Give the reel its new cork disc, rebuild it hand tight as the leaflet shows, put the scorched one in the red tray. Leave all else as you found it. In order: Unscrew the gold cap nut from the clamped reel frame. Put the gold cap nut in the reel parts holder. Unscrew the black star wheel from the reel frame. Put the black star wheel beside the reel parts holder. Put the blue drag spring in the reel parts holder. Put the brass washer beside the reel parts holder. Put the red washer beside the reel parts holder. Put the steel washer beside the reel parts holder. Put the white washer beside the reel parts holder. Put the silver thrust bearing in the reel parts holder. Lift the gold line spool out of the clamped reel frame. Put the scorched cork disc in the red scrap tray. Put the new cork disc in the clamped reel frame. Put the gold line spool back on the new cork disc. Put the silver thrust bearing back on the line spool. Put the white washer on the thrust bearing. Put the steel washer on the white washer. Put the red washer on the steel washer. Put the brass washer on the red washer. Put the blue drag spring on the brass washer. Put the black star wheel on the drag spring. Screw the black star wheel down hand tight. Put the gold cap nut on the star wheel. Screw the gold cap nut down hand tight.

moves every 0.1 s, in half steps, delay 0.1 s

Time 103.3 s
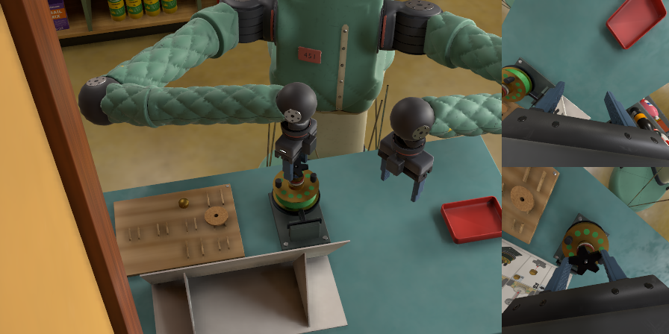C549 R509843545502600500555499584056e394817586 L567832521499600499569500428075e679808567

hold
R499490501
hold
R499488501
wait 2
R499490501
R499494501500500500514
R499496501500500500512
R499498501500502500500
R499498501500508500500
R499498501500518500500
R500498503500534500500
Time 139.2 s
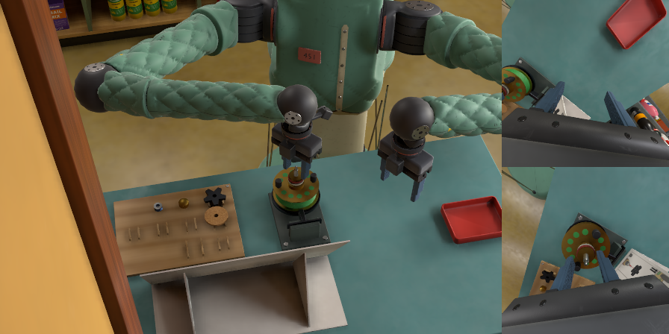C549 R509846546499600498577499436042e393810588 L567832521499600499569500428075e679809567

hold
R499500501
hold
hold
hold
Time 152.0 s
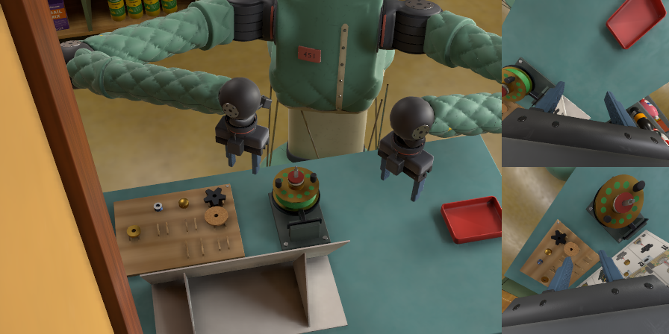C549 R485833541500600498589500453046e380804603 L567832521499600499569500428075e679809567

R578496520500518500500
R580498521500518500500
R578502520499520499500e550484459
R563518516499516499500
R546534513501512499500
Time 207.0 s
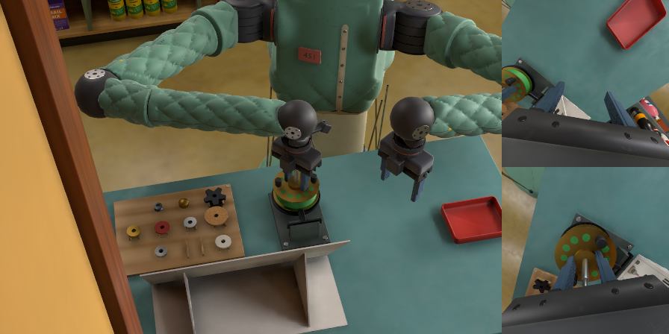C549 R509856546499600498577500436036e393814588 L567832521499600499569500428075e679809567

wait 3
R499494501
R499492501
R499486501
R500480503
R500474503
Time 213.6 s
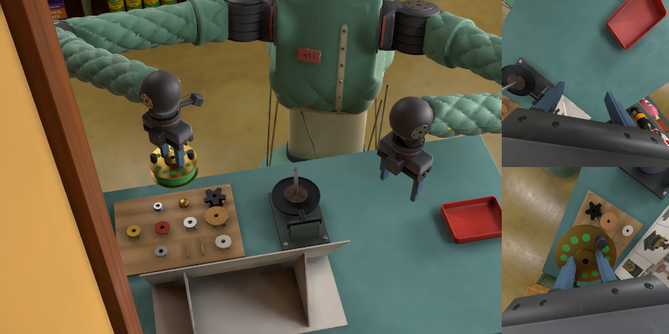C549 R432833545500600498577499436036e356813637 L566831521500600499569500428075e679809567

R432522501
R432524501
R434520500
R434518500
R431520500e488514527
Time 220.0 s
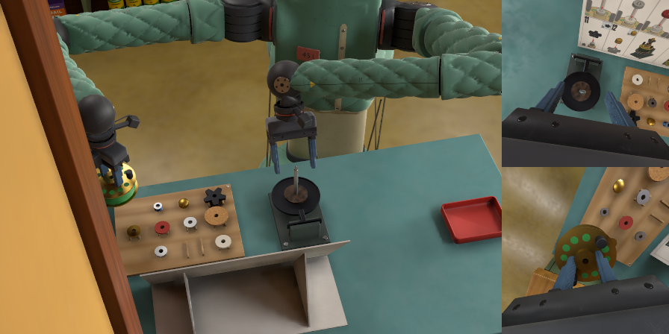C549 R400846544500600498577499436036e348823654 L510844544508589455402499482075e629776555

L501512501
L501508501
L504504501
L504500501
L501498501
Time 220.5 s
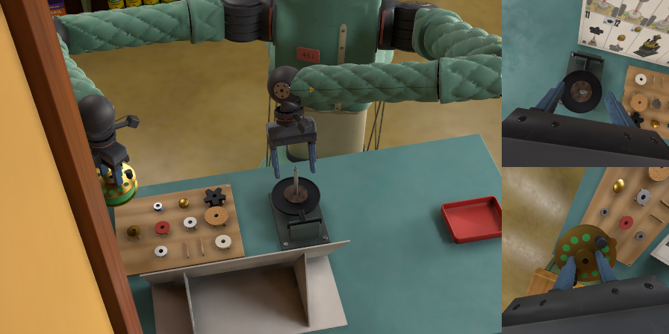C549 R400846544500600498577499436036e348823654 L510846544508589455402499482075e629777555

hold
hold
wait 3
L504498501
hold
hold
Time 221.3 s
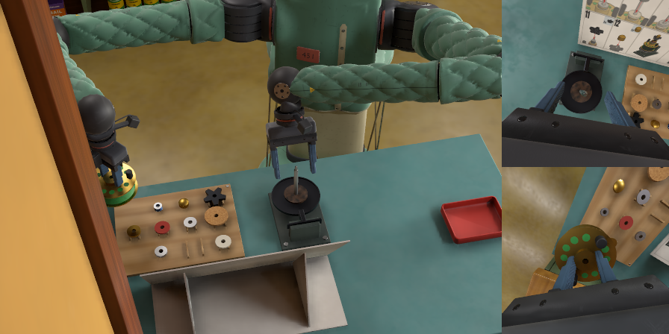C549 R400846544500600498577499436036e348823654 L510846544508589455402499482075e629777555

hold
L503500503
L503502503500500500503
L504510501
L504516501500500500497
L504520501
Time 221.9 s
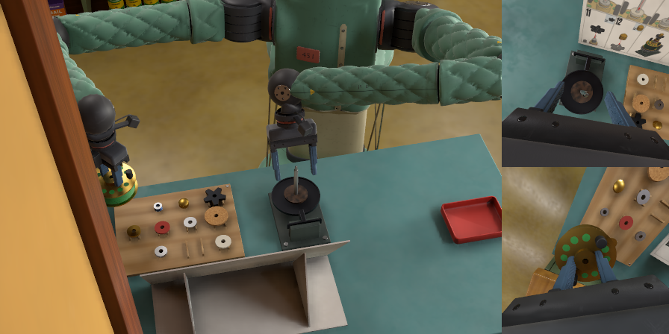C549 R400846544500600498577499436036e348823654 L510850544508589455402500482072e629778554

L504522501
L504524501
L503524503
L503524503
L503526503
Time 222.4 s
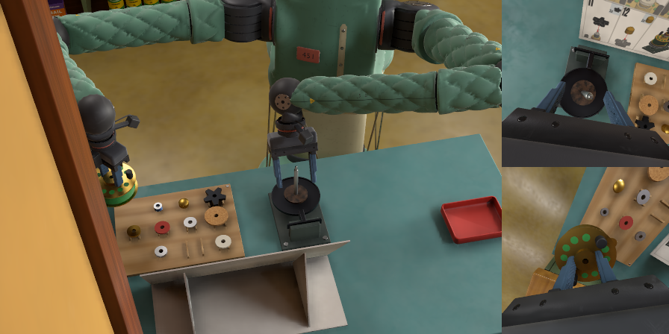C549 R400846544500600498577499436036e348823654 L511856544508589455402499482072e628782552

L503524503e490514490
L503520503
L501518501
L501518501
L501510501
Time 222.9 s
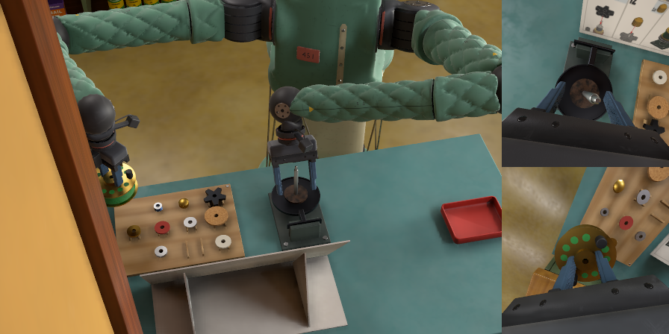C549 R400846544500600498577499436036e348823654 L511863544508589455402500482072e627785551

L501504501
L500502503
hold
hold
L503498500
hold
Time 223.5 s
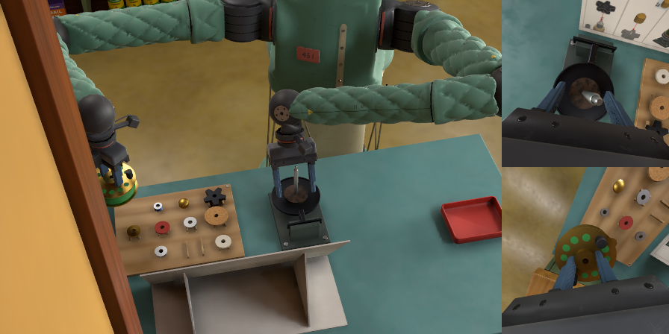C549 R400846544500600498577499436036e348823654 L510864544508589455402500482072e626785550

hold
hold
L503500503
L503502503
L501504501
L501504501
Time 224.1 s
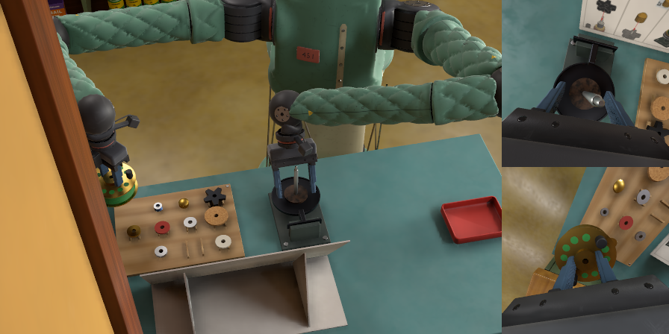C549 R400846544500600498577499436036e348823654 L511865544508589455402499482072e626786550

L503502500
L503500500
hold
L503498503499500501496
hold
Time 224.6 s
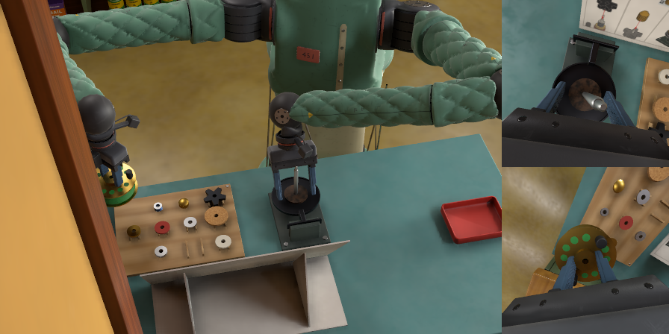C549 R400846544500600498577499436036e348823654 L511866543508589454402499482072e627786550

L501498501500500500500
L501496501500500500496
hold
L503496503500500500496
hold
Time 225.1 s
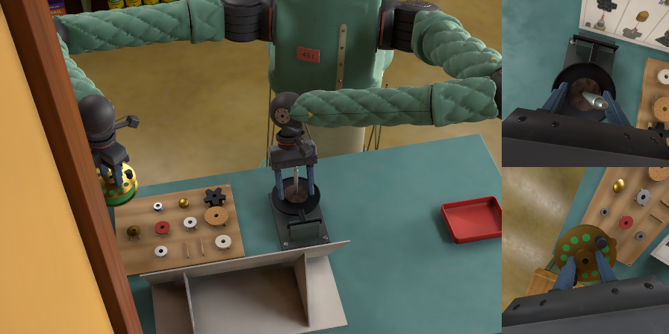C549 R400846544500600498577499436036e348823654 L511866544508589454402499482060e627786550

L501498501500500500496
hold
L501498501500500500496
hold
L503496503500500500496
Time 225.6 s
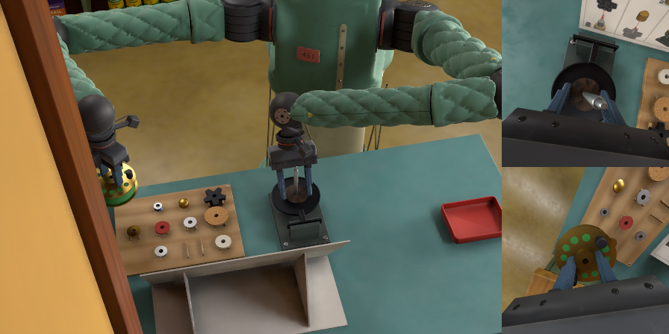C549 R400846544500600498577499436036e348823654 L511866543508589455402499482053e626786550

hold
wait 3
L501496501
L503492500
L504486501
L503482503
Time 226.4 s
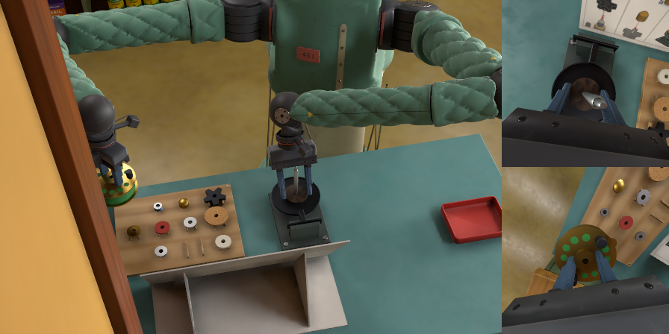C549 R400846544500600498577499436036e348823654 L511865543508589455402499482053e627786550

L503478503
L503476503
L501476501
L501476501
L501474501e496490504
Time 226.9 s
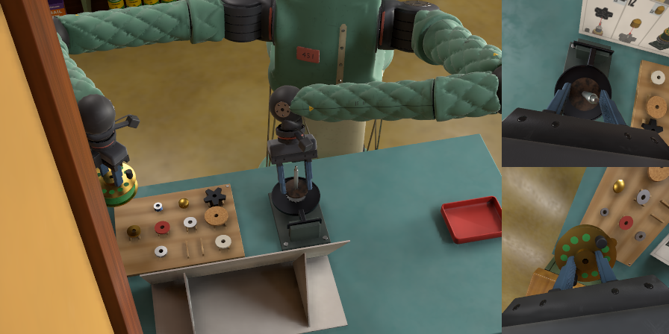C549 R400846544500600498577499436036e348823654 L511860544508589455402499482053e627783551

L501474501
L501476501
L503480500
L503486500
L504490501
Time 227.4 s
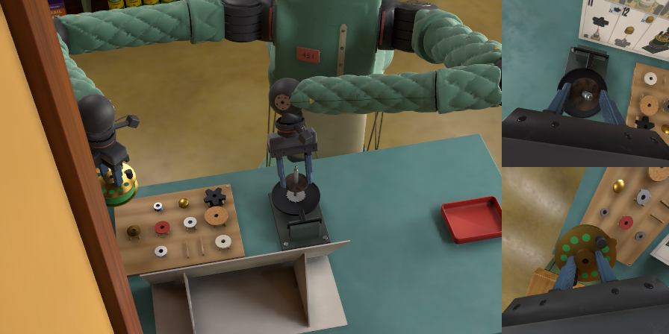C549 R400846544500600498577499436036e348823654 L511854543508589455402499482053e628780553

hold
hold
L501496501
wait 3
L503494503
L503492503
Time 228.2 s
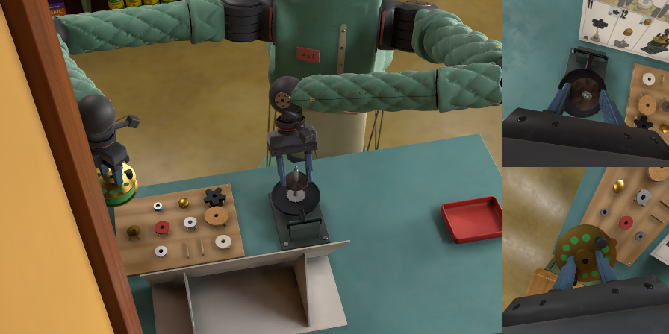C549 R400846544500600498577499436036e348823654 L511853543508589455402499482053e628780553

L503488503
L501486501
L504480501
L503474503
L503468503
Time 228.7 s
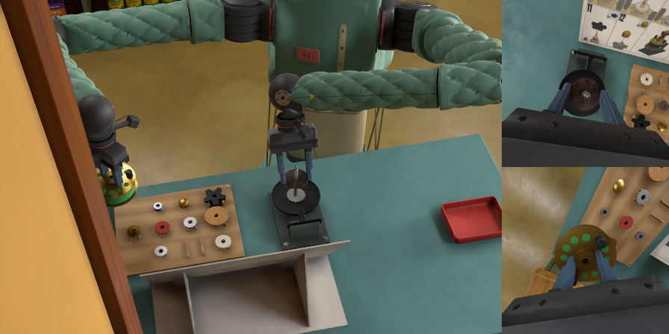C549 R400846544500600498577499436036e348823654 L511850543508589455402499482053e629779554

L504464501
L504460501
L503458503e496484507
L503456503e496482507
L503454503e497486506
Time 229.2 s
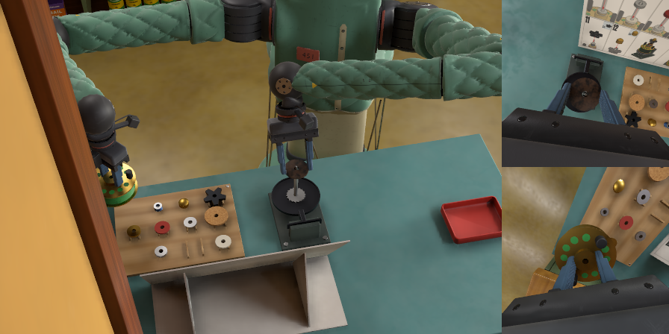C549 R400846544500600498577499436036e348823654 L511840543508589455402499482053e630774557

L508456500e503490506
L517460500
L542470496
L566482492
L580492491e572520517
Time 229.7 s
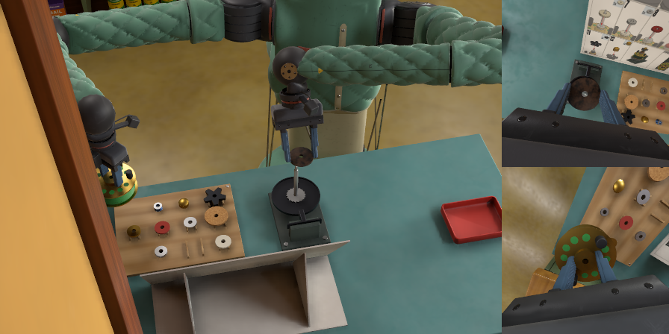C549 R400846544500600498577499436036e348823654 L517831543508589455402499482053e640772561

L583496491e573520520
L586498491e575526522
L586500491e577530524
R501496501 L587502490e578532528
L586502491e574532530
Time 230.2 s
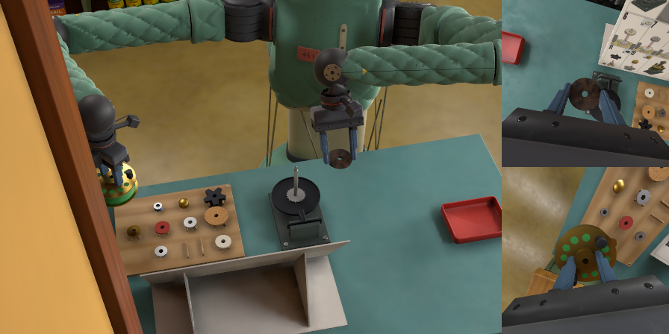C549 R400846544500600498577499436036e348823654 L542831539508589455402499482053e664778569

L586502491e574536532
L587502490e574538535
L587502490e572538538
L586500488e569538541
L587500490e567542542
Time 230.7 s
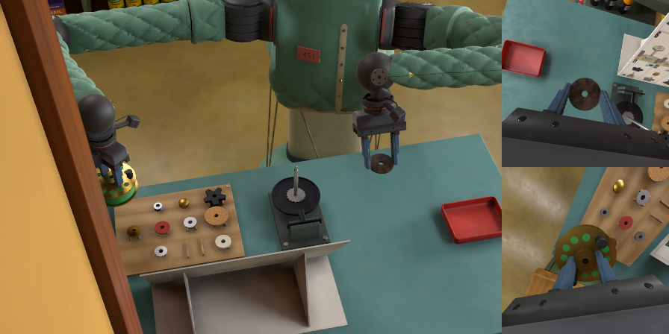C549 R400846544500600498577499436036e348823654 L563832536508589455402499482053e685788582

L588502493e565542545
L585502493e559540545
L583502491e558544547
L587500490e555544550
L587500490e552544553
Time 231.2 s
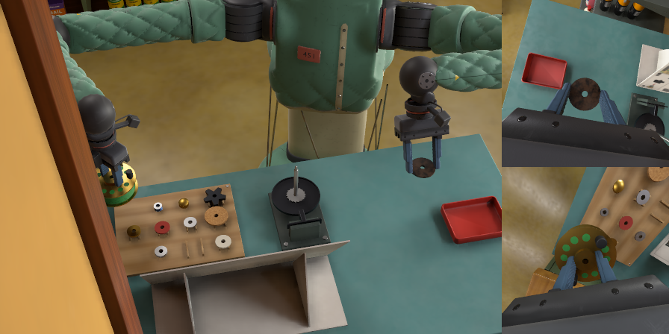C549 R400846544500600498577499436036e348823654 L589833533508589455402499482053e704799597

Re503496491 L587500490e548544551
L585506490e543544550
L580516491
L573526490
L559532490
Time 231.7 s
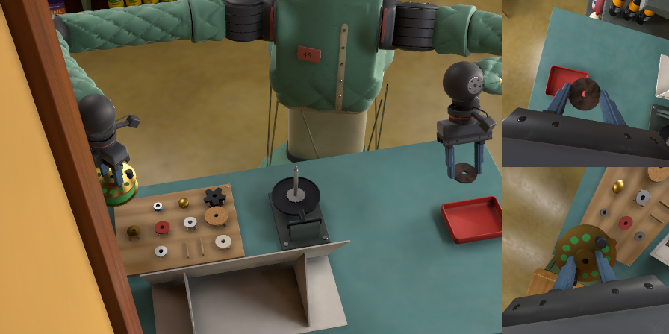C549 R400846544499600498577499436036e348822654 L609836530508589455402499482053e717812612

L542536496
L525536499
L516536501
L509538503
L504538504
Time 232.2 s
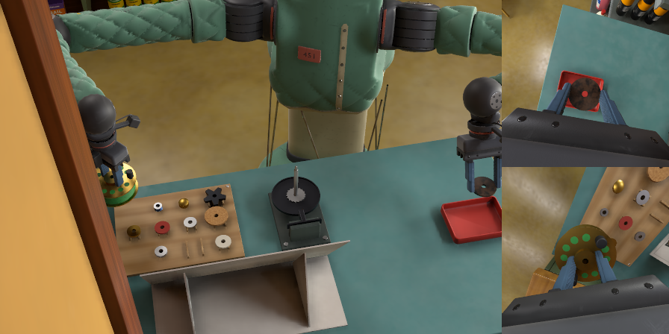C549 R400846544499600498577499436036e348822654 L618848529508589455402499482053e721820618

L500538503e500504497
L500536500
L501532501
L500530503
L500528503
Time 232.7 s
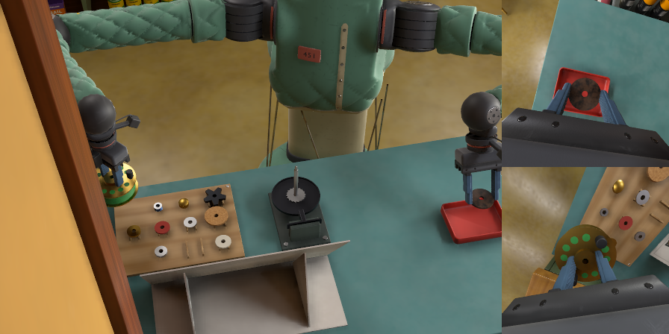C549 R400846544499600498577499436036e348822654 L618858528508589455402499482053e721822619

L502524504
L502516504
L501510501
L500508500
L500506503
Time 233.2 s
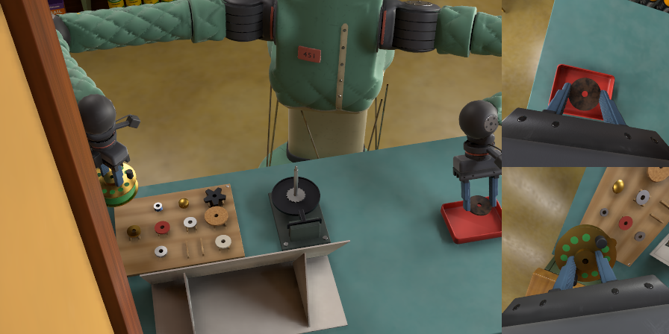C549 R400846544499600498577499436036e348822654 L619863529508589455402499482053e722824619

L500502503
hold
hold
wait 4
L499496501
hold
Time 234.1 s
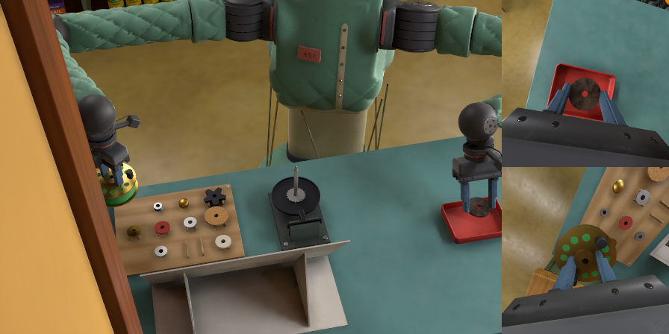C549 R400846544499600498577499436036e348822654 L618864529508589455402499482053e722824619

hold
L500498503
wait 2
L500500500
L500504500
L501512501
L501518501
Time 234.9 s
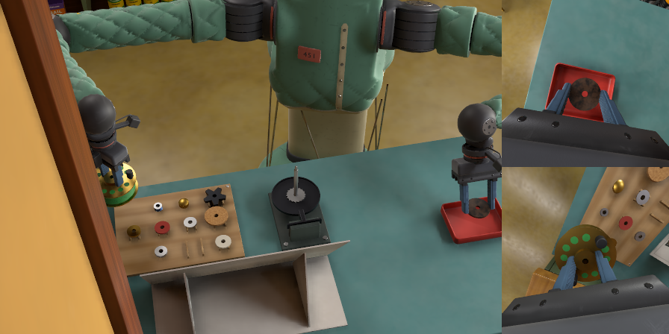C549 R400846544499600498577499436036e348822654 L618865528508589455402499482053e722824619

L501522501
L500526503
L500528503
L499526501
L500524503
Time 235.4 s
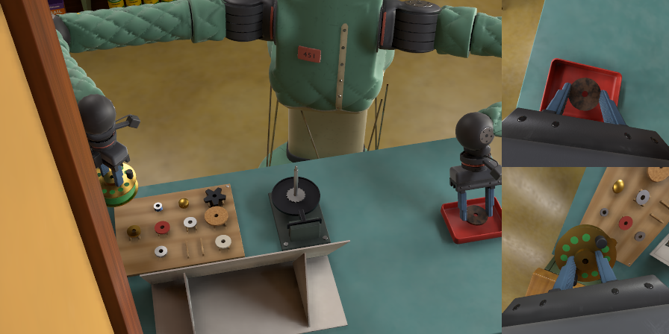C549 R400846544499600498577499436036e348822654 L618873528508589455402499482053e722826619

L500520503e497498492
L500512503e496494493
L500506503500500500519
hold
hold
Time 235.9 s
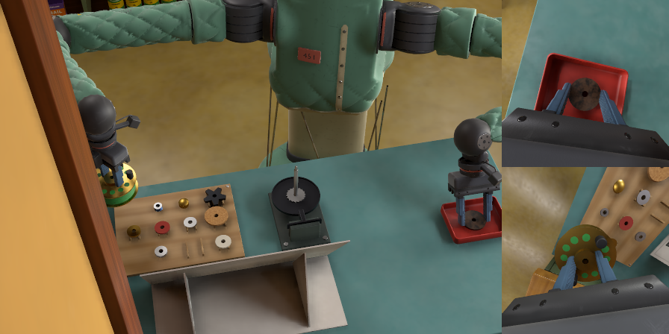C549 R400845544499600498577499436036e348823654 L618877529508589455402499482065e722826619

hold
hold
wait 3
L501494501
L501490501
L501484501
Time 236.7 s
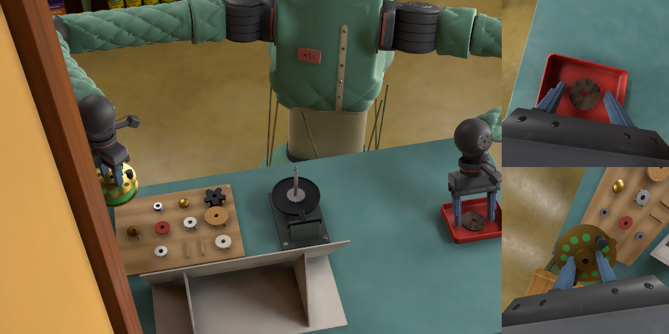C549 R400846544499600498577499436036e348823654 L618876529508589455402499482072e722826619

L501478501
L500472503
L500466503
L500458503
L501452501
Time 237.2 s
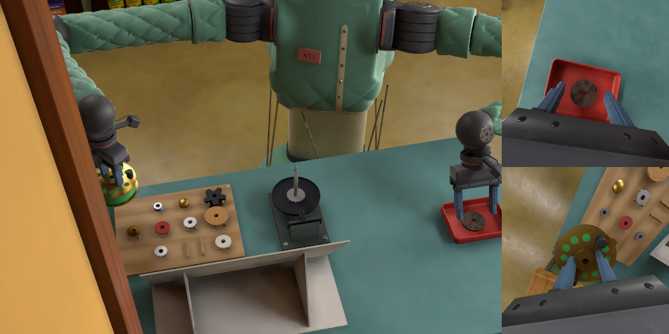C549 R400846544499600498577499436036e348823654 L618868529508589455402499482072e722825619

L500446503
L497440503
L486438503
L469436503e479460464
L448442503e468450447
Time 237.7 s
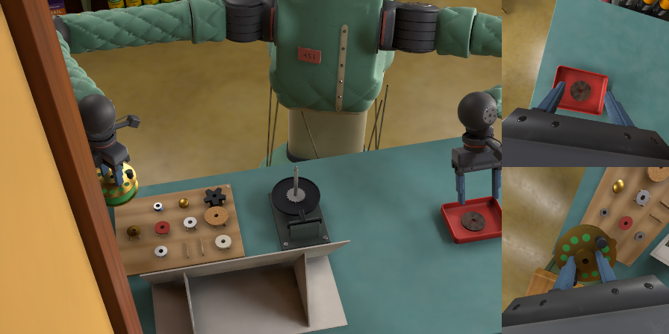C549 R400845544499600498577499436036e348823654 L613851529508589454402499482072e719819615

L434448503e459448436
L425458503e452448432
L418460505e446446429
L422466506e443450432
L421464507e441450432
